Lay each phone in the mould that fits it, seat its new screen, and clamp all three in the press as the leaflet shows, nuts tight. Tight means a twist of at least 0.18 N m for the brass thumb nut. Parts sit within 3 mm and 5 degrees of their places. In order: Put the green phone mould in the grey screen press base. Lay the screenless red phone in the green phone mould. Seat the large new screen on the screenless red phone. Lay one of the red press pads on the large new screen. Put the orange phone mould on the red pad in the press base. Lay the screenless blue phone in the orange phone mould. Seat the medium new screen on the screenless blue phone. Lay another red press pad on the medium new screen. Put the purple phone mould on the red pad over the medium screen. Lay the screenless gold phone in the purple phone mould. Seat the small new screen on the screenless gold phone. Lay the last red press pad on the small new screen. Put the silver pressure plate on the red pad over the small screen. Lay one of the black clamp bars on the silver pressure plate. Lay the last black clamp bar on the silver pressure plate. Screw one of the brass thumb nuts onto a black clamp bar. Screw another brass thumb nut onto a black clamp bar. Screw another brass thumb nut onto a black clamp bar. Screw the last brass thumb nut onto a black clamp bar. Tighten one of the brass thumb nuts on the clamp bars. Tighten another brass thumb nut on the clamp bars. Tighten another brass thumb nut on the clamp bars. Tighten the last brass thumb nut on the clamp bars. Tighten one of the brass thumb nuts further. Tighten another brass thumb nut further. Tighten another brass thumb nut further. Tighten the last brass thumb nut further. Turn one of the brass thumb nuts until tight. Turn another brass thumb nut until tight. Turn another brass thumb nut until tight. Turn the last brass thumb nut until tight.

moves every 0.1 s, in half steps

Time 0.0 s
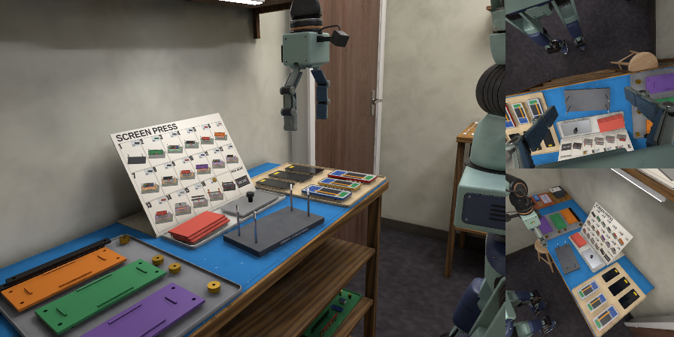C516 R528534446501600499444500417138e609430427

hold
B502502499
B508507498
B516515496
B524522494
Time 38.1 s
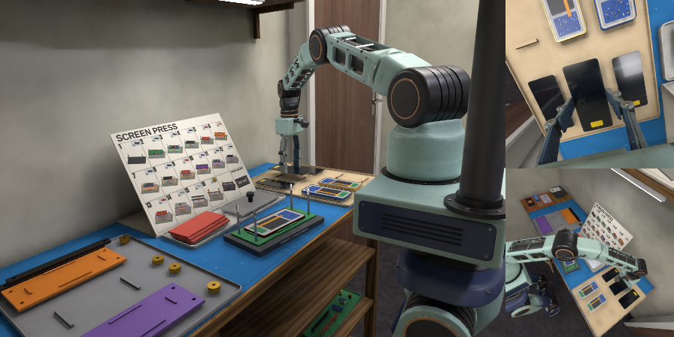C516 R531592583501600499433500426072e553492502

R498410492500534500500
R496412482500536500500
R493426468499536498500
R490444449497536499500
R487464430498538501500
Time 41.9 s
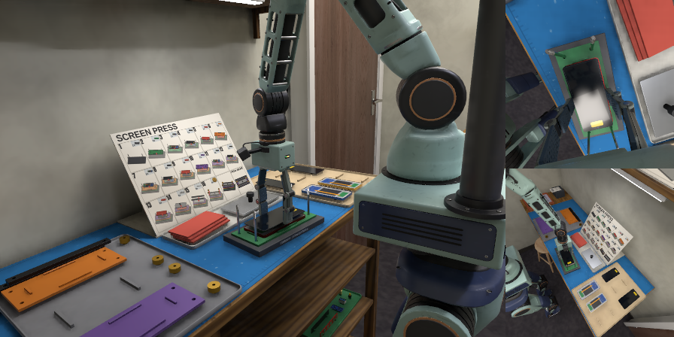C516 R513593471499600499431500572072e534444439

R501508502
R500508500
R500506500
R501506502
R501508502
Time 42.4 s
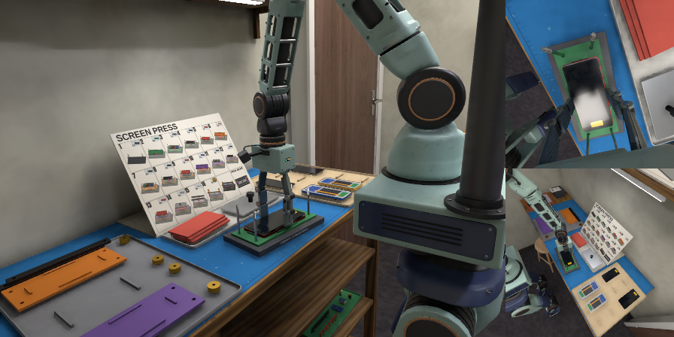C516 R513595472499600499430500571072e533445440

R500500500
hold
hold
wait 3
R501498502
R501498502500500500514
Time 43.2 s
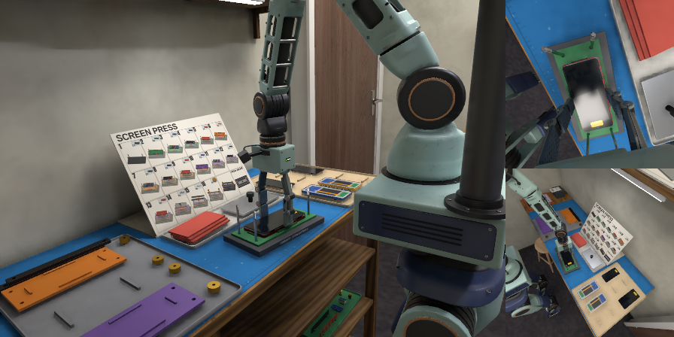C516 R513595472499600499430500571072e533445440

R500498500500500500507
hold
hold
hold
hold
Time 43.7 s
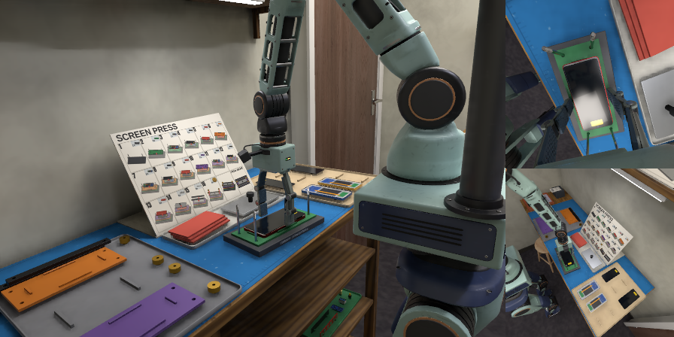C516 R513595472499600499430500571079e533445440

hold
hold
R501494502
R501490502500500500464
R500490500
R500494500
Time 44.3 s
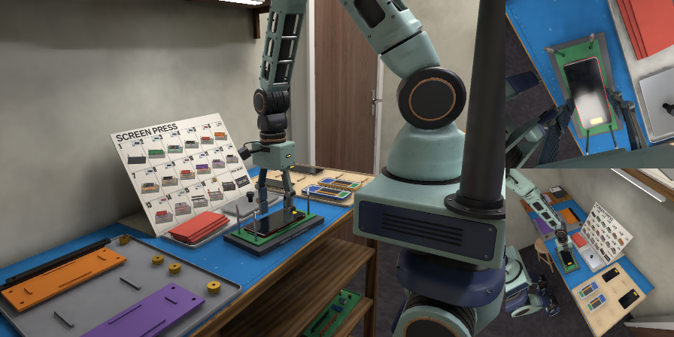C516 R513593472499600499430500572073e534444439

R502498499500502500500
R502502499
R500504500
R500506500
R501508502
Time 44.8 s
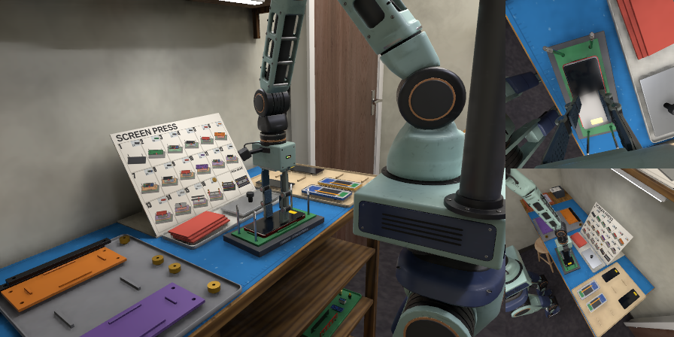C516 R513594472499600499431500572043e534444439

R501510502
R497506499
R495506498
R492506497
R492506497
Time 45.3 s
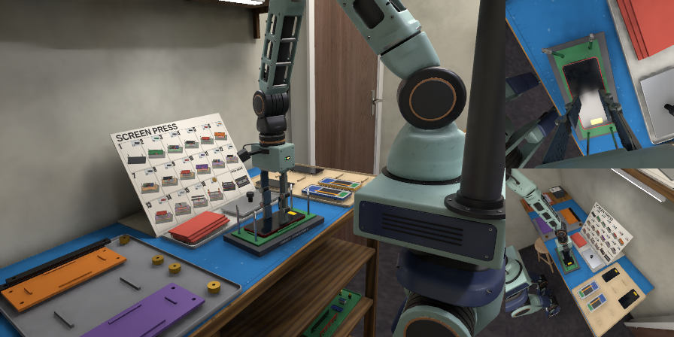C516 R512594472499600499431500572043e533445439

hold
R498504501
R502504499
R504504500
R506504499
R509504500
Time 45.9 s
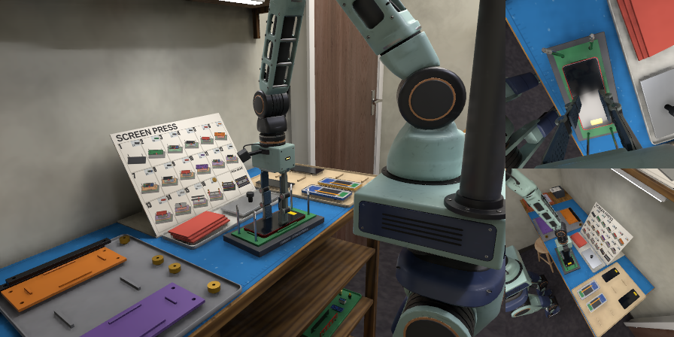C516 R513594471498600499431500572043e533445439

R509504500
hold
hold
R502504499
R498504501
R496504502
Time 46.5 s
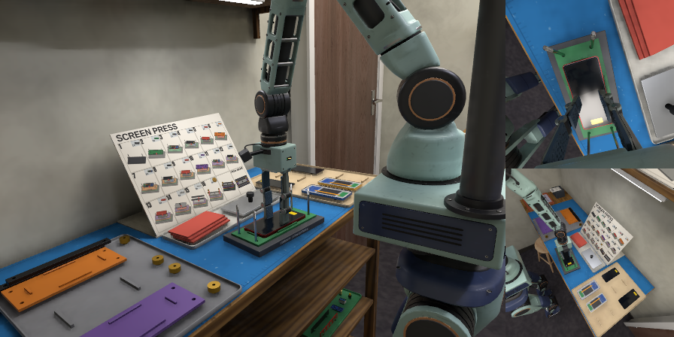C516 R513595471498600499431500572043e534445440

R496504502
hold
hold
R498490501
R499474503500500500535
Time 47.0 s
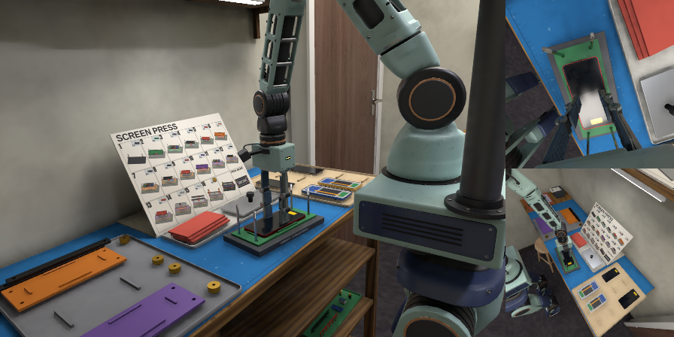C516 R513594472499600499431500572043e534445439

R499446503500496500500
R496424504500494500500
R478414505500494500500
R453416505500492500500
R422444510500490500500
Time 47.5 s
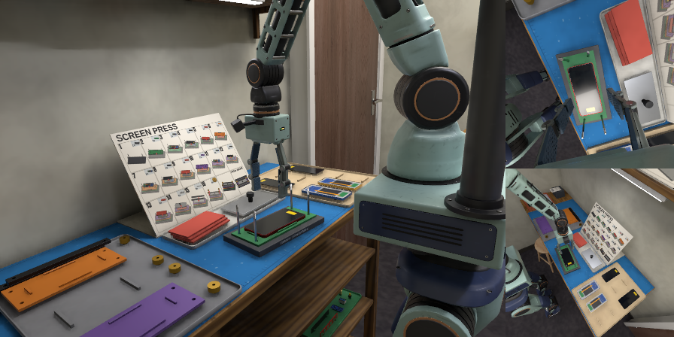C516 R508575473498600499427499568078e545437430

R402476514501492497500
R390496513501492497500
R389502511500492500500
R393506509499492503500
R394512511499492503500
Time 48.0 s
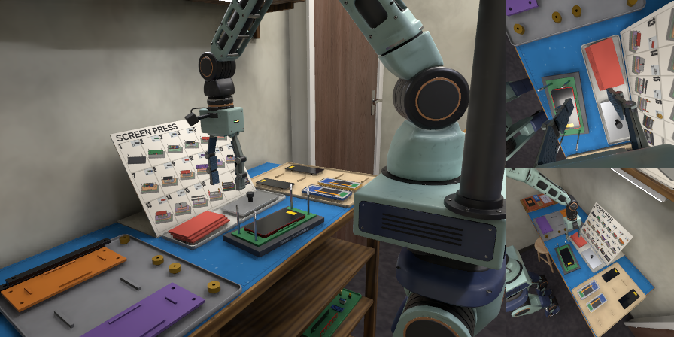C516 R480572476500600499422500563078e530446431

R400536510501492502500
R419560507501490502500
R445576503501490502500
R471580501501494502500
R489562501
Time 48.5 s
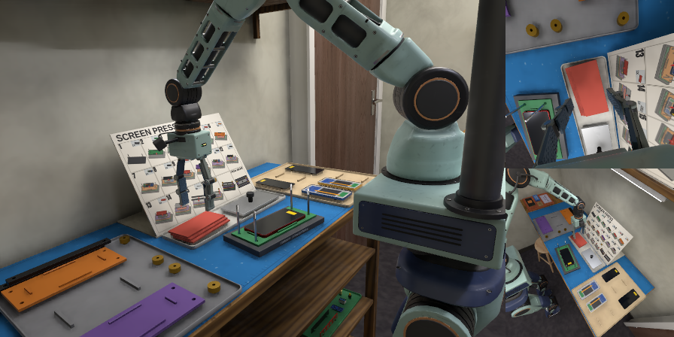C516 R461587478500600499417501556078e513461435

R498536501499498503500
R502518499
R502510499
R500504500501500502500
hold
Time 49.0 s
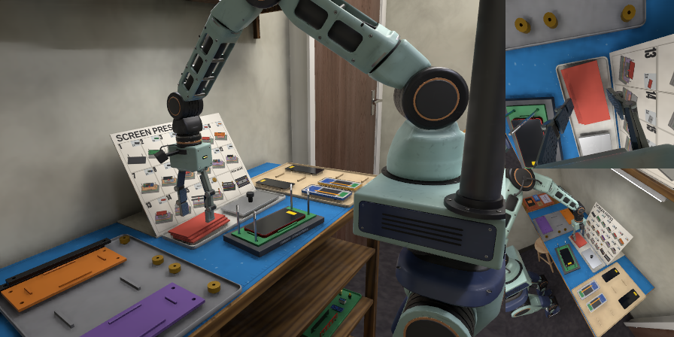C516 R461593478499600498417500556078e511464437

hold
hold
hold
R502506499501500502500
R503512501
R503514501
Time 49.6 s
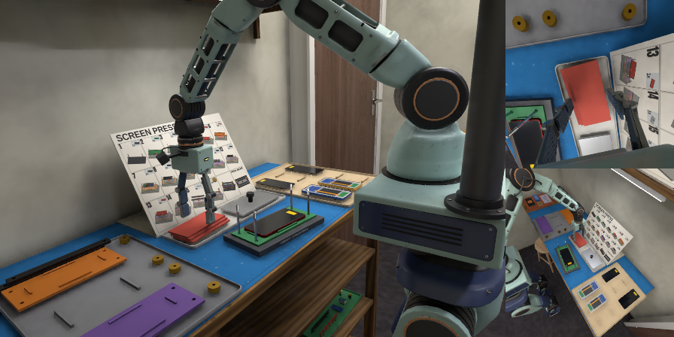C516 R461595478498600499417499556078e512464437

R501514502
R501514502
R500512500
R500508500
hold
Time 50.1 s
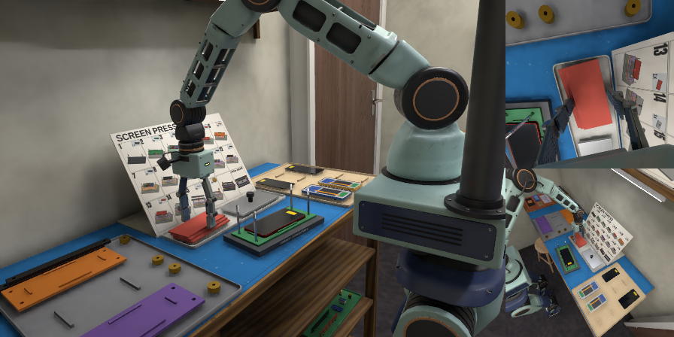C516 R461598478498600499417499556078e510466438

hold
R500498500501500502485
hold
hold
hold
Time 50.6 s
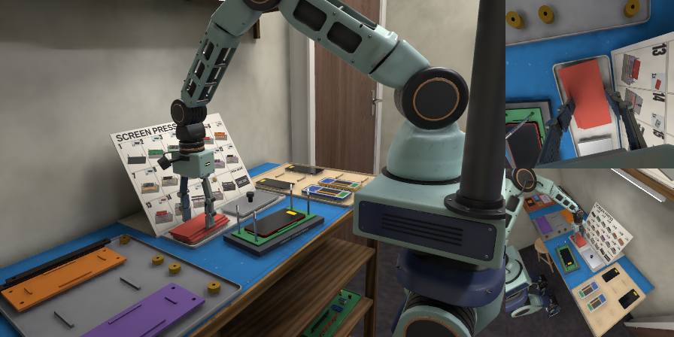C516 R461597478497600499417498556069e511465438

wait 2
R500490500500500500490
R500476500
R502450499499504498500
R505428497499506498500
R521414496499508498500
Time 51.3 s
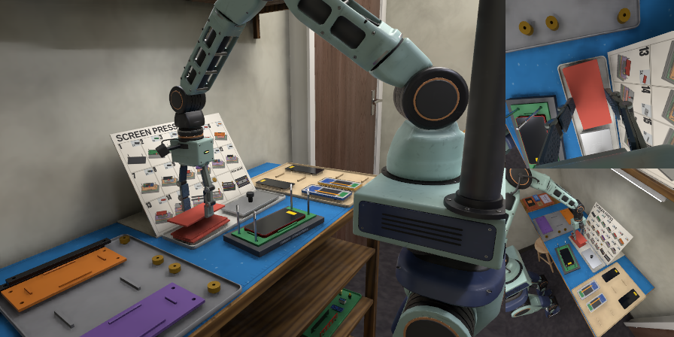C516 R462590478498600499418499557069e515460435

R540414495501510497500
R563428493499512498500
R582450490499512498500
R594472491499510498500
R596488490499508498500
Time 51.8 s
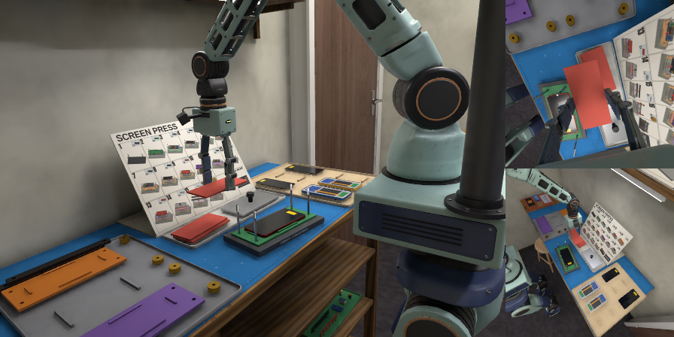C516 R477571476497600499424498565069e531444430

R602496489499508498500
R606498487499508498500
R603504486498510496500
R595516488498510496500
R570542492
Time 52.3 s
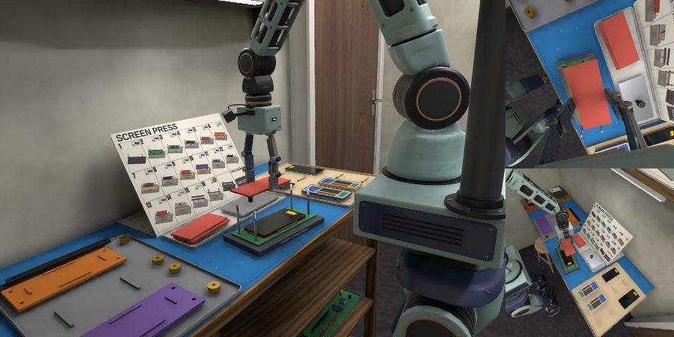C516 R507572472498600499430500572069e547436429

R542564495501502497500
R519578497
R504574498
R499552498
R498528501
